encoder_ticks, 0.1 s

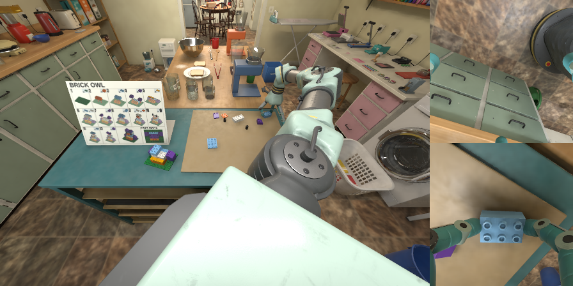R joints 99 93 -125 49 -96 83 -106, 208 -798 891, 0 0 -100, -82 -57 0, 103, tips 0 -33 145, 26 19 149, -98 57 126. L joints 104 80 -85 117 -128 133 -101, 359 427 1095, 0 0 -100, 0 -100 0, 142, tips 0 82 147, 71 -41 147, -71 -41 147. Torso joints 405. Base. Head -54 50. Camera 69 -63 1435, 38 -52 -77, -81 -59 0
3171,3109,631,2603,950,2996,838,103,0,-33,145,26,19,149,-98,57,126,3233,2959,1076,3380,589,3563,904,142,0,82,147,71,-41,147,-71,-41,147,405,0,0,2048,1435,2617

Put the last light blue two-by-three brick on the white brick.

3169,3108,628,2600,955,2994,836,88,0,-22,141,18,9,146,-98,56,126,3233,2959,1076,3380,589,3564,905,142,0,82,147,71,-41,147,-71,-41,147,405,0,0,2048,1435,2617
